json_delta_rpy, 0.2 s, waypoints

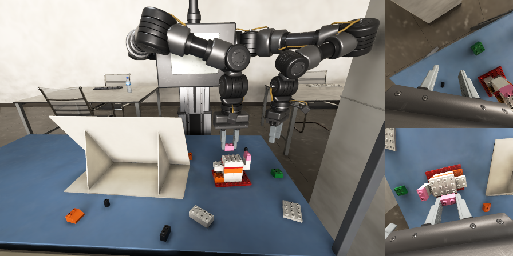R 432 107 132, -1 0 -100, 6 -100 0, 31. L 341 314 112, 0 0 -100, 71 -71 0, 46. Base. Camera 996 -26 436, -92 1 -38, 2 100 -2

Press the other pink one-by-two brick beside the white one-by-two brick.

{"right": {"position": {"x": 9.4, "y": 9.4, "z": -10.2}, "rotation": {"roll": 0.3, "pitch": -0.3, "yaw": -0.2}, "grip": 0.00}, "left": {"position": {"x": 0.0, "y": -0.1, "z": 0.0}, "rotation": {"roll": 0.0, "pitch": 0.1, "yaw": 0.1}}}
